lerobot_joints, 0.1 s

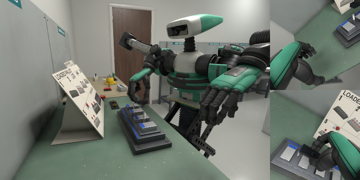R joints 130 18 -106 111 75 -75 119, 480 62 144, 8 24 -97, 95 -31 0, 20, tips 15 29 124, 24 64 125, 7 65 125, -10 43 56, -22 42 51. L joints 143 97 -112 122 93 -73 7, 440 346 171, 0 0 -100, -94 35 0, 72, tips 15 -3 125, 21 -90 125, 4 -91 126, -13 -91 122, -28 -92 108. Torso joints 208. Base. Camera 825 486 335, -58 -77 -26, -80 60 0
{"right_j1.pos": 130.1, "right_j2.pos": 18.1, "right_j3.pos": -106.1, "right_j4.pos": 111.2, "right_j5.pos": 75.0, "right_j6.pos": -75.5, "right_j7.pos": 119.4, "right_grip.pos": 21, "right_thumb_x.pos": 14.9, "right_thumb_y.pos": 29.5, "right_thumb_z.pos": 123.5, "right_index_x.pos": 24.2, "right_index_y.pos": 64.1, "right_index_z.pos": 124.8, "right_middle_x.pos": 6.7, "right_middle_y.pos": 64.6, "right_middle_z.pos": 124.8, "right_ring_x.pos": -10.5, "right_ring_y.pos": 43.0, "right_ring_z.pos": 55.8, "right_little_x.pos": -22.0, "right_little_y.pos": 41.9, "right_little_z.pos": 50.6, "left_j1.pos": 143.0, "left_j2.pos": 96.6, "left_j3.pos": -112.4, "left_j4.pos": 122.3, "left_j5.pos": 92.8, "left_j6.pos": -73.0, "left_j7.pos": 7.3, "left_grip.pos": 75, "left_thumb_x.pos": 14.9, "left_thumb_y.pos": -3.2, "left_thumb_z.pos": 124.6, "left_index_x.pos": 21.2, "left_index_y.pos": -90.0, "left_index_z.pos": 125.4, "left_middle_x.pos": 3.8, "left_middle_y.pos": -90.7, "left_middle_z.pos": 125.7, "left_ring_x.pos": -12.8, "left_ring_y.pos": -90.9, "left_ring_z.pos": 121.9, "left_little_x.pos": -27.7, "left_little_y.pos": -92.1, "left_little_z.pos": 107.8, "t1.pos": 208.3, "forward.pos": 0.0, "left.pos": 0.0, "turn_left.pos": 0.0}

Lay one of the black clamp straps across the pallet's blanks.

{"right_j1.pos": 128.7, "right_j2.pos": 12.0, "right_j3.pos": -106.6, "right_j4.pos": 105.7, "right_j5.pos": 74.4, "right_j6.pos": -75.1, "right_j7.pos": 121.7, "right_grip.pos": 5, "right_thumb_x.pos": 18.2, "right_thumb_y.pos": 59.6, "right_thumb_z.pos": 111.2, "right_index_x.pos": 21.5, "right_index_y.pos": 48.0, "right_index_z.pos": 119.3, "right_middle_x.pos": 5.2, "right_middle_y.pos": 49.1, "right_middle_z.pos": 118.2, "right_ring_x.pos": -10.2, "right_ring_y.pos": 42.4, "right_ring_z.pos": 56.1, "right_little_x.pos": -21.6, "right_little_y.pos": 41.9, "right_little_z.pos": 50.6, "left_j1.pos": 143.1, "left_j2.pos": 96.5, "left_j3.pos": -112.3, "left_j4.pos": 122.4, "left_j5.pos": 92.8, "left_j6.pos": -73.0, "left_j7.pos": 7.5, "left_grip.pos": 75, "left_thumb_x.pos": 14.9, "left_thumb_y.pos": -3.3, "left_thumb_z.pos": 124.7, "left_index_x.pos": 21.2, "left_index_y.pos": -89.7, "left_index_z.pos": 125.4, "left_middle_x.pos": 3.8, "left_middle_y.pos": -90.8, "left_middle_z.pos": 125.7, "left_ring_x.pos": -12.8, "left_ring_y.pos": -91.1, "left_ring_z.pos": 121.9, "left_little_x.pos": -27.7, "left_little_y.pos": -92.0, "left_little_z.pos": 107.8, "t1.pos": 207.8, "forward.pos": 0.1, "left.pos": 0.0, "turn_left.pos": 0.0}
